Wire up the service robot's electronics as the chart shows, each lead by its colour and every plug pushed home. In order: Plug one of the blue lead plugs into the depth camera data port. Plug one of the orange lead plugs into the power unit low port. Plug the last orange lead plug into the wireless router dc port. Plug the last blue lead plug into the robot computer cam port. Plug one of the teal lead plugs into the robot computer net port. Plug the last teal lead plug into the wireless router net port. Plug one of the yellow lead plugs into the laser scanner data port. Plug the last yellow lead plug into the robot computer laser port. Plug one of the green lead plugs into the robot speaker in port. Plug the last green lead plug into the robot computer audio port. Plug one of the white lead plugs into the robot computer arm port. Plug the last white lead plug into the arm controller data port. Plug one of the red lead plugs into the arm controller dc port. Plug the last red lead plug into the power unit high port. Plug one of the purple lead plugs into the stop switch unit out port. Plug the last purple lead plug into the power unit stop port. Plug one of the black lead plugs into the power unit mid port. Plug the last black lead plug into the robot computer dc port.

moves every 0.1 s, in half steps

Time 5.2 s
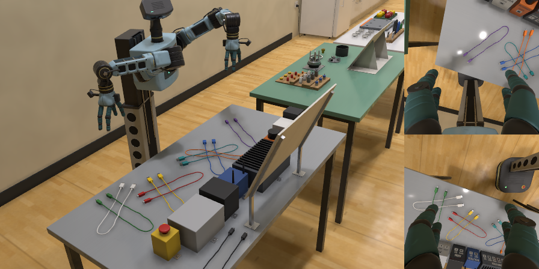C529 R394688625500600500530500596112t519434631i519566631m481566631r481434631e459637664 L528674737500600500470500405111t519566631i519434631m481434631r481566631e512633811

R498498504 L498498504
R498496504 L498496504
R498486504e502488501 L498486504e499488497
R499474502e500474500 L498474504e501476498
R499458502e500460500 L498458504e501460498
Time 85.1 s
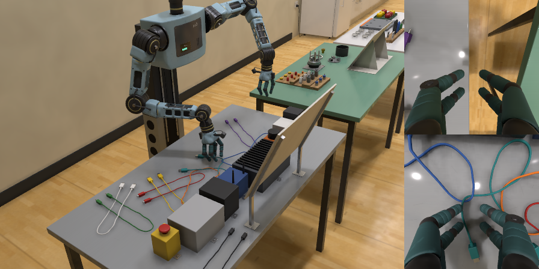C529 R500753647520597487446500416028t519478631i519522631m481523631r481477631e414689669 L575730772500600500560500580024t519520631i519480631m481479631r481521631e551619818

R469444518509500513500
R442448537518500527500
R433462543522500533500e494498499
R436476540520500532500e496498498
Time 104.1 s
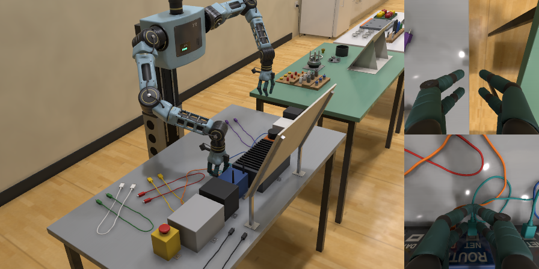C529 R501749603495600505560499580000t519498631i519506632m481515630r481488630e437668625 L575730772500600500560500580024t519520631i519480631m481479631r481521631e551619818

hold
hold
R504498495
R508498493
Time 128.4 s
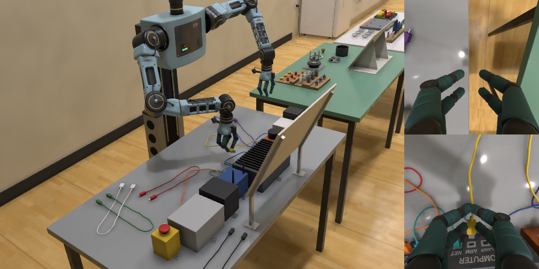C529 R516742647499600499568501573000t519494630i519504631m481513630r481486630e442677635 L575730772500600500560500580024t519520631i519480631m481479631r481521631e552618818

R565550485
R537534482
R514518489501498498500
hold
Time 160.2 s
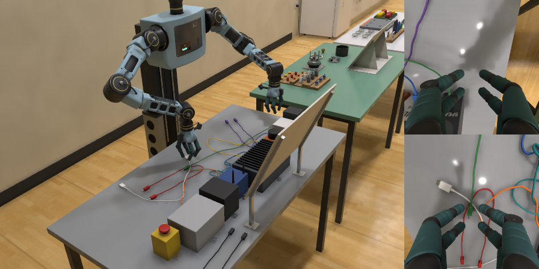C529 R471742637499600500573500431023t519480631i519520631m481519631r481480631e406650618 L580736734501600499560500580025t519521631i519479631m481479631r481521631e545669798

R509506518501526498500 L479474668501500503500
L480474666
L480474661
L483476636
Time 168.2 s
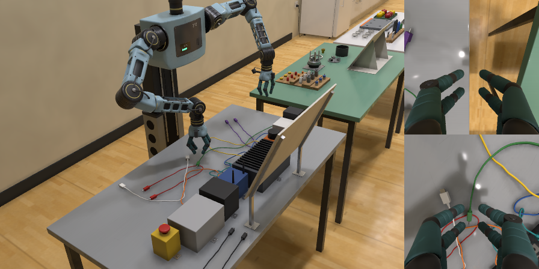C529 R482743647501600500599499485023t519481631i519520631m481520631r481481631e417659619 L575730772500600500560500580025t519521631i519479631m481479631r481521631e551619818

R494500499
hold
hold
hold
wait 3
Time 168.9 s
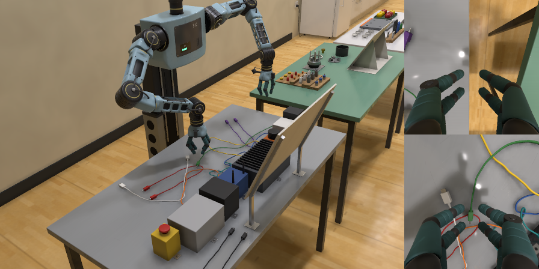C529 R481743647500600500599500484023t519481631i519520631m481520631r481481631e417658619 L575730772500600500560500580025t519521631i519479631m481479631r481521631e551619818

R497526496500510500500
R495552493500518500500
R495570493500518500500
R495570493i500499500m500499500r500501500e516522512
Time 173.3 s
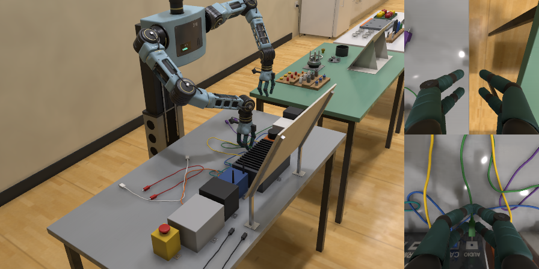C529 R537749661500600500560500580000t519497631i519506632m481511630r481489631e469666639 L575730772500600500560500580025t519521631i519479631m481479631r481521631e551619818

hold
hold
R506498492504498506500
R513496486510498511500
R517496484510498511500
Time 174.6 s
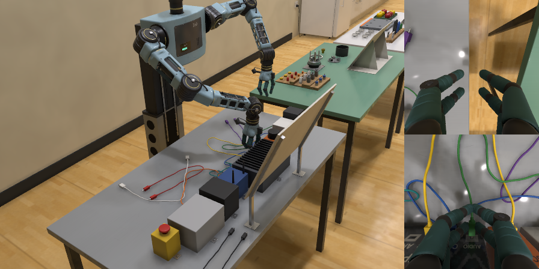C529 R542749657494600504559500581000t519497631i519506632m481511630r481489631e475664644 L575730772500600500560500580025t519521631i519479631m481479631r481521631e551619818

hold
R505498494
R506498492
R512496488
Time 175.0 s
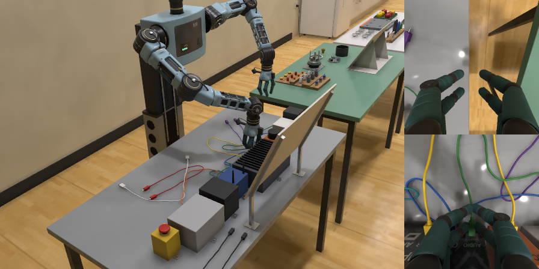C529 R542749657494600504559500581000t519497631i519506632m481512630r481489631e476664645 L575730772500600500560500580025t519521631i519479631m481479631r481521631e551619818

R516496485
R516498485
hold
R502498496
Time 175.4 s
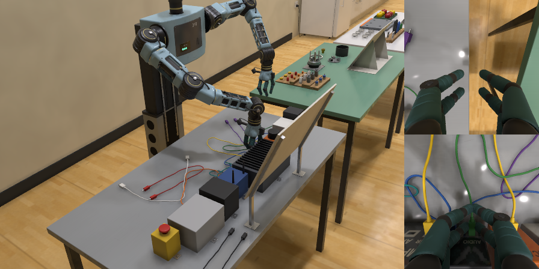C529 R544749656493600504559500581000t519497631i519506632m481511630r481489631e478663646 L575730772500600500560500580025t519521631i519479631m481479631r481521631e551619818

R492498503
R491498505
R491498505
hold
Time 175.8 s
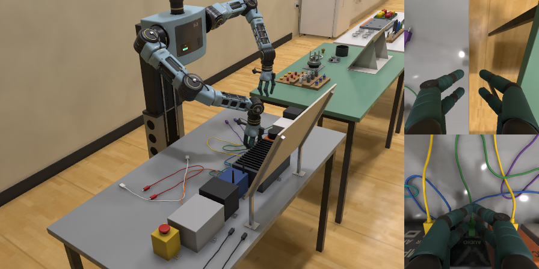C529 R543749656494600504559500581000t519497631i519506632m481512630r481489631e476664645 L576731772500600500560500580025t519521631i519479631m481479631r481521631e551619818

hold
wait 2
R495498502t500527480i500459465m500462472r500539471
Rt500511491i500477483m500477487r500523486
R496498500t500491499i500502497m500499499r500501498
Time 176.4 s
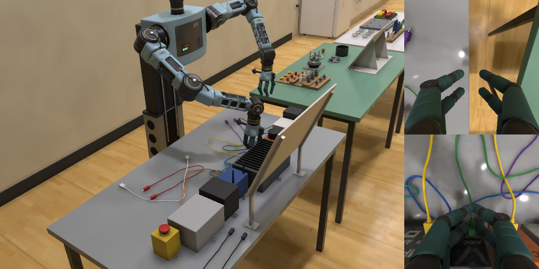C529 R543749656494600504559500581000t519497631i519506632m481512630r481489631e476664644 L576731772500600500560500580025t519521631i519479631m481479631r481521631e551619818

Rt500484500i500513499m500507501r500492500
R497496501t500483501m500508501r500491500
R496492500t500490501m500508501r500491501
R493472501498500495500m500504500r500496500e490490471
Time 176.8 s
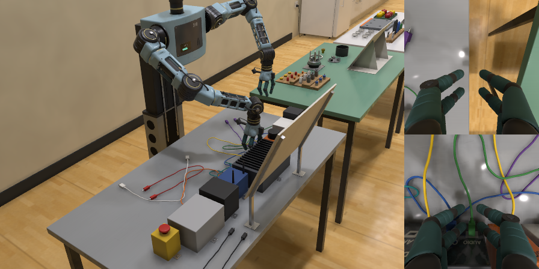C529 R543748656494600504559500581021t519480631i519517631m481519631r481481631e476664644 L575730772500600500560500580025t519521631i519479631m481479631r481521631e551619818

R480452504494494490500t500501500m500501500r500499500
R444450502494466490500m500499500r500501500
R404460496495432491500t500498500i500503500m500502500r500498500
R373480492500402496500
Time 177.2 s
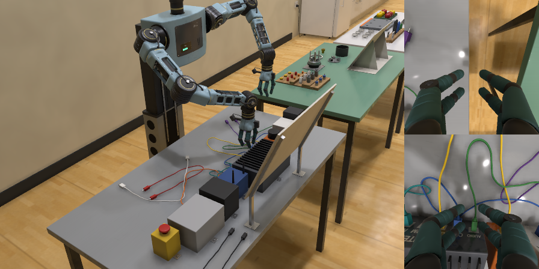C529 R537741656500600500545500589023t519481631i519519631m481520631r481480631e468662633 L576731772500600500560500580025t519521631i519479631m481479631r481521631e551619818

R359494488500386500500
R355502488501380503500
R355506488501378503500e407464440
R355506488501378503500e408460447
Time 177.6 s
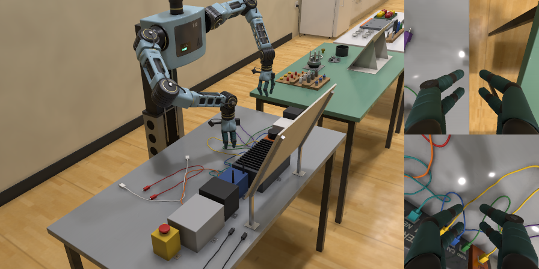C529 R514741654501600499481501598027t519478631i519522631m481522631r481478631e451658620 L575730772500600500560500580025t519521631i519479631m481479631r481521631e551619818

R353506487501378503500e407456453
R353506487501378503500
R353506487501378503500
R355506488501378503500
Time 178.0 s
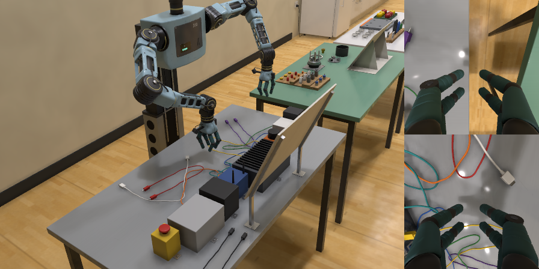C529 R493742652501600500429501570027t519478631i519522631m481522631r481478631e435651613 L575730772500600500560500580025t519521631i519479631m481479631r481521631e551619818

R361506489501384503500
R382506492501400503500
R408504493501422503500
R442502496499452502500
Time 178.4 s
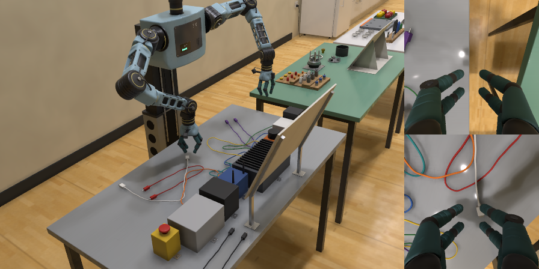C529 R470743650500600500400500509027t519478631i519522631m481522631r481478631e421644611 L575730772500600500560500580025t519521631i519479631m481479631r481521631e551619818

R470500499500476500500
R489500499
hold
hold
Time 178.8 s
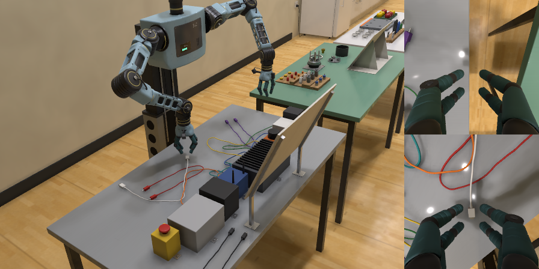C529 R467743650500600500400500498027t519478631i519522631m481522631r481478631e418643612 L575730772500600500560500580025t519521631i519479631m481479631r481521631e551619818

hold
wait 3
R499528497500496500500
R500556496500490500500
R500574496
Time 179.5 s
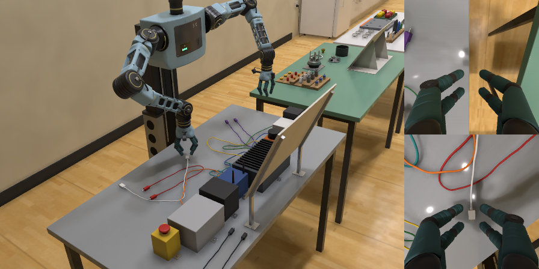C529 R467745650500600500400500497027t519478631i519522631m481522631r481478631e420645612 L575730772500600500560500580025t519521631i519479631m481479631r481521631e551619818

R499572497500494500500i500498500m500498500r500501500
R498554499t500505499i500492498m500492498r500507498
R498534499t500504500i500495500m500495500r500504500
Rt500504500i500495500m500495500r500504500
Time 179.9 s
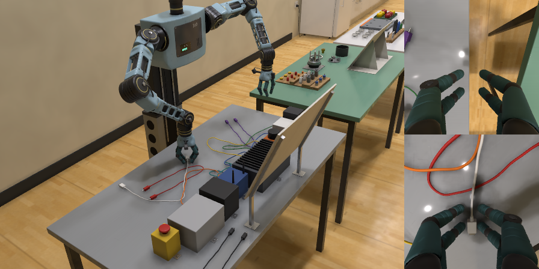C529 R467757649500600500400500494019t519481630i519517630m481517630r481482630e424650613 L575730772500600500560500580025t519521631i519479631m481479631r481521631e551619818

Rt500503501i500497501m500497501r500503501
Rt500504500i500496500m500496500r500504500
Rt500504500i500495500m500495500r500504500
R498504499t500505500i500495500m500499500r500499500
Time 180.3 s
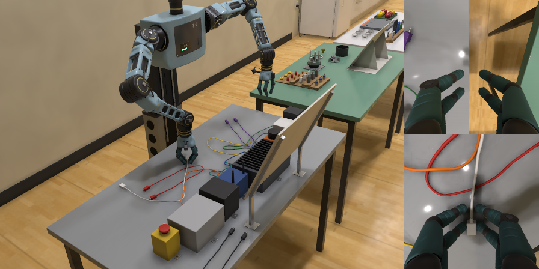C529 R467757649500600500400500494012t519485631i519513631m481516631r481484631e424650613 L575730772500600500560500580025t519521631i519479631m481479631r481521631e551619818

Rt500504500i500495500r500499500
Rt500505500i500495500
Rt500505500i500495500
Rt500505500i500495500
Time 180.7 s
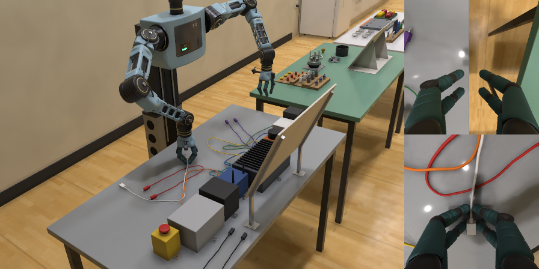C529 R467757649500600500400500494002t519491631i519509631m481516631r481483631e424650613 L575730772500600500560500580025t519521631i519479631m481479631r481521631e551619818

Rt500505500i500495500
Rt500506500i500494500
Rt500506499
Rt500510495i500486493m500487495r500513496
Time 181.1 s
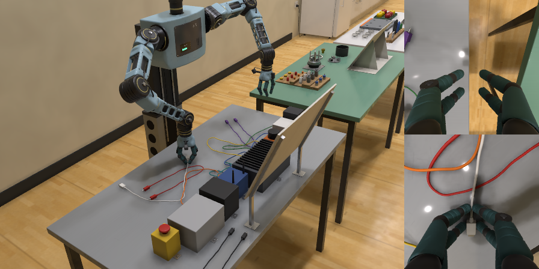C529 R467757649500600500400500494001t519492633i519509633m481516631r481483631e424650613 L575730772500600500560500580025t519521631i519479631m481479631r481521631e551619818

Rt500522487i500468480m500469484r500530485
Rt500531478i500457464m500458470r500542471
R498500499t500532477i500456462m500457467r500543468
R496478500
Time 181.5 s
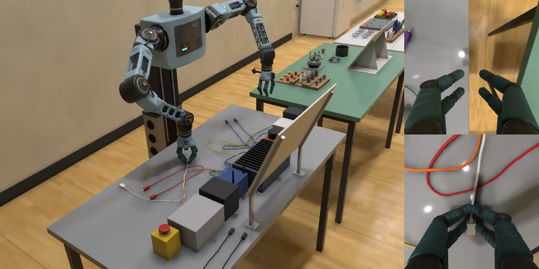C529 R467757649500600500400500494000t519494631i519505631m481513631r481485631e424650613 L575730772500600500560500580025t519521631i519479631m481479631r481521631e551619818

R500448500500502500500t500530479i500459464
R514420498500522500500
R531410495500546500500e486462489
R553430492500578500500e509478491
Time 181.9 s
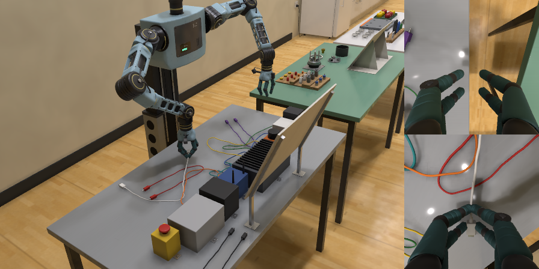C529 R469747649500600500400500504000t519495630i519505631m481512631r481485631e421645612 L575730772500600500560500580025t519521631i519479631m481479631r481521631e551619818

R570458489500602500500
R581482488500618500500
R587492486500624500500
R587498486500626500500
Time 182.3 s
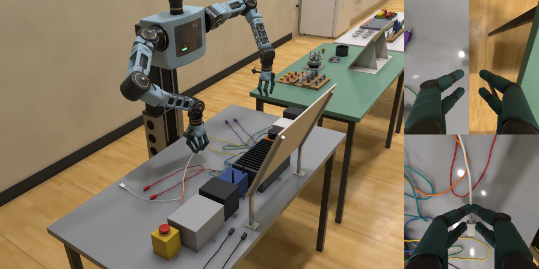C529 R482742646499600500421500561000t519495630i519505631m481512631r481485631e427647612 L575730772500600500560500580025t519521631i519479631m481479631r481521631e551619818

R586498488500626500500
R586500488500626500500
R586500488499626502500
R587502486499626502500
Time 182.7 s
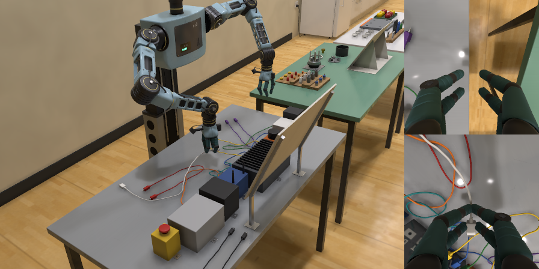C529 R496742644498600500482499598000t519495630i519505631m481512631r481485631e436652614 L575730772500600500560500580025t519521631i519479631m481479631r481521631e551619818

R587504484498624499500e560528522
R591512477498614499500
R590524470498596499500
R578534467501566498500
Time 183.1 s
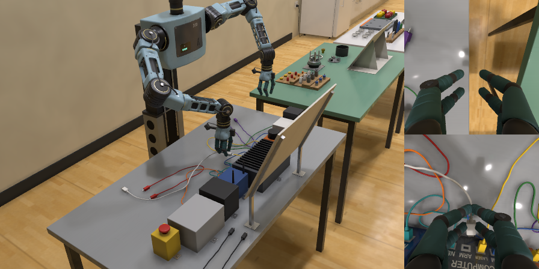C529 R512744641497600501546500589000t519495630i519505631m481512631r481485631e447657619 L575730772500600500560500580025t519521631i519479631m481479631r481521631e551619818

R559536469499538497500
R535526477
hold
hold
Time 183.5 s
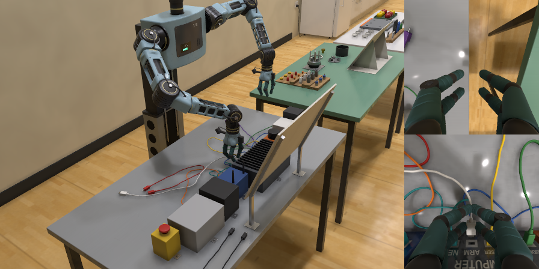C529 R520749637498600501560500580000t519496630i519505631m481512631r481485631e453660623 L575731772500600500560500580025t519521631i519479631m481479631r481521631e551619818

hold
hold
Rt500528480
hold
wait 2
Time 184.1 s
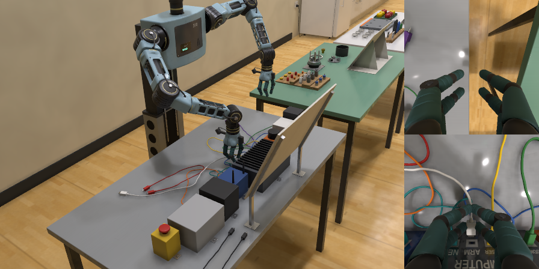C529 R520749636499600501560500580000t519496630i519505631m481512631r481485631e453660623 L575730772500600500560500580025t519521631i519479631m481479631r481521631e551619818

R506500496496500503500
R513500491493498505500
R519500489
R517498488
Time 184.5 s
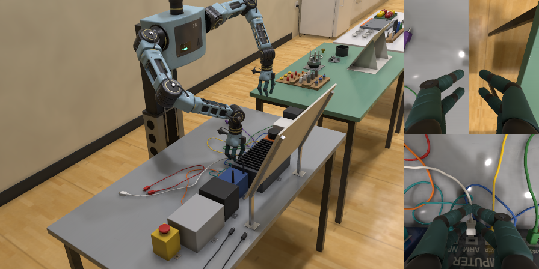C529 R522749635496600498559504580000t519496630i519505631m481512631r481485631e456660624 L575730772500600500560500580025t519521631i519479631m481479631r481521631e551619818

R514498489
R511498490
R509500491500500500500
R508500493
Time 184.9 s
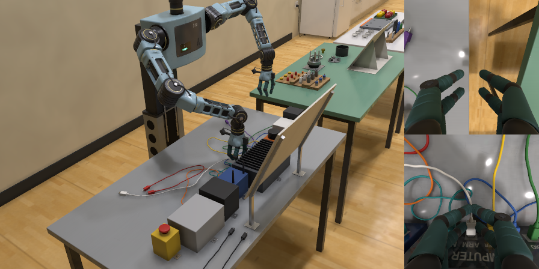C529 R524749634496600498559504580000t519496630i519505631m481512631r481485631e458660625 L575730772500600500560500580025t519521631i519479631m481479631r481521631e551619818

hold
hold
hold
hold
R505500494
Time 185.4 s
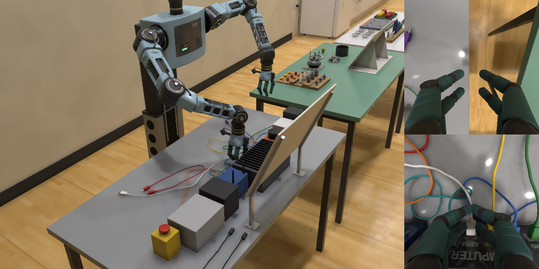C529 R525749633495600498559504580000t519496630i519505631m481512631r481485631e459660626 L575730772500600500560500580025t519521631i519479631m481479631r481521631e551619818

R505500494
R510498489
R513498486
R513500486
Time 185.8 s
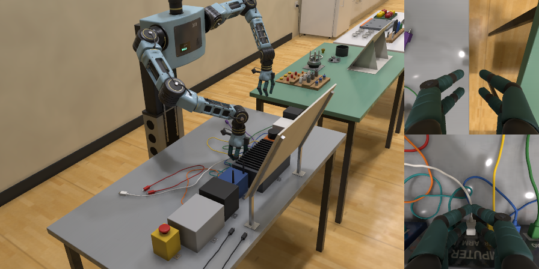C529 R525749633495600498559504580000t519496630i519505631m481512631r481485631e460661626 L575730772500600500560500580025t519521631i519479631m481479631r481521631e551619818

hold
R501500498
R492500503
R491500505
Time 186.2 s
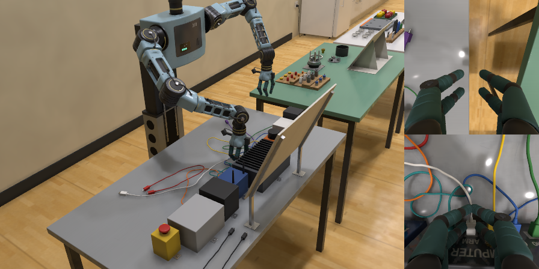C529 R526749633496600498559504580000t519496630i519505631m481512631r481485631e460661626 L575730772500600500560500580025t519521631i519479631m481479631r481521631e551619818

hold
hold
hold
hold
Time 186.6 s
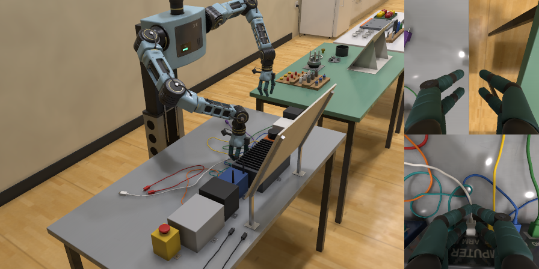C529 R526749633496600498559504580000t519496630i519505631m481512631r481485631e459660626 L576731772500600500560500580025t519521631i519479631m481479631r481521631e552619818

R495500502t500525483i500463469m500462472r500539473
R496500500t500510493i500481486m500478487r500524487
R497500501t500490500i500507498m500500498r500502498
R498500499t500483501i500517500m500509500r500493500
R498498499t500481502i500519501m500510500r500493500
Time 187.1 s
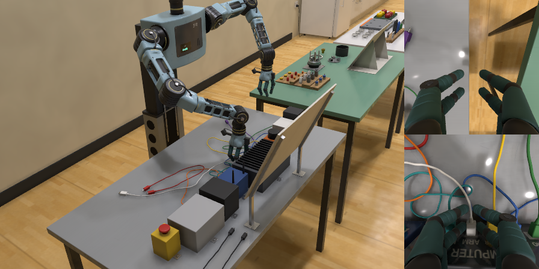C529 R526749633496600498559504580013t519484630i519513630m481517630r481482630e459660626 L575730772500600500560500580025t519521631i519479631m481479631r481521631e551619818

R497492501t500489501i500514502m500509501r500493501
R490470502502502496500t500497501i500505501r500497501
R478448500503510493500t500501500
R440448487503534493500r500501500
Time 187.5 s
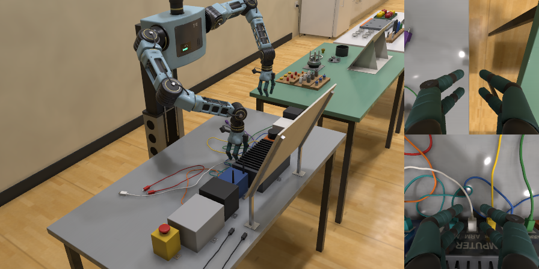C529 R524744633498600499562502578028t519478631i519522631m481523631r481478631e456659623 L576731772500600500560500580025t519521631i519479631m481479631r481521631e551619818

R399460469503562495500m500500501r500501500e394472449
R366480456502584496500m500499500
R352492447501594498500
R349500445502600501500m500499500
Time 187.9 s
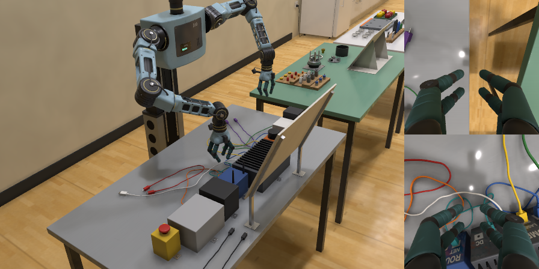C529 R503740626501600500590500543027t519478631i519522631m481523631r481478631e437655616 L575730772500600500560500580025t519521631i519479631m481479631r481521631e551619818

R347504444502600501500m500499500
R347504444502600501500
R347504444502600501500
R349502445501600503500
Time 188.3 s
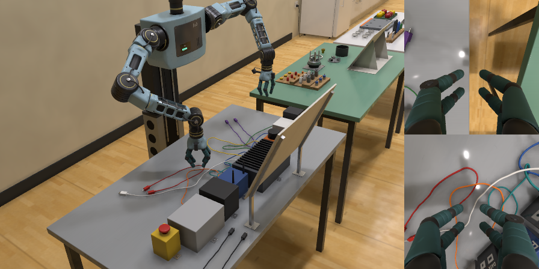C529 R478741616501600500599500487027t519478631i519522631m481522631r481478631e415648614 L575730772500600500560500580025t519521631i519479631m481479631r481521631e551619818

R349502445499600502500
R349504445499600502500
R349504445500600500500
R349504445500598500500
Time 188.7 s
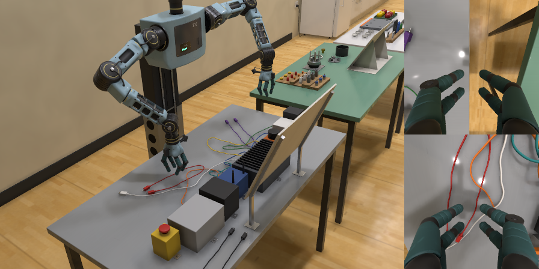C529 R454742607500600500576500435027t519478631i519522631m481522631r481478631e400636616 L575730772500600500560500580025t519521631i519479631m481479631r481521631e551619818

R349502445500598500500
R349502445499598502500
R349502445499600502500
R351502446500598500500
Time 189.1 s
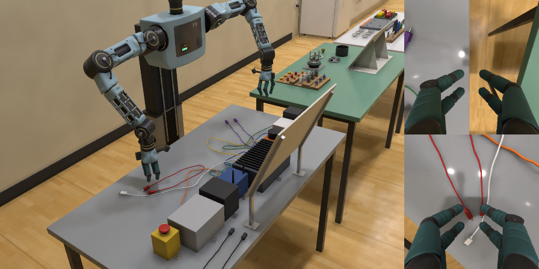C529 R429743598500600500528500404027t519478631i519522631m481522631r481478631e392626620 L575730772500600500560500580025t519521631i519479631m481479631r481521631e551619818

R356502449500594500500
R376502454500582500500
R402502464499564502500
R438500477499540502500
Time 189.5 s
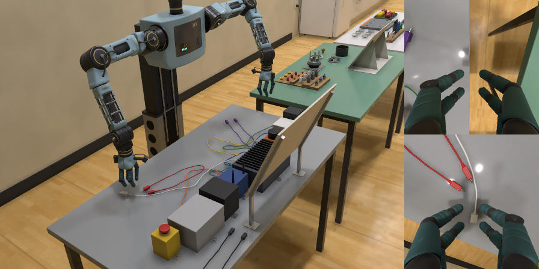C529 R410743591500600501483501401027t519478631i519522631m481522631r481478631e390621621 L575730772500600500560500580025t519521631i519479631m481479631r481521631e551619818

hold
hold
hold
hold
R497498501498500499500
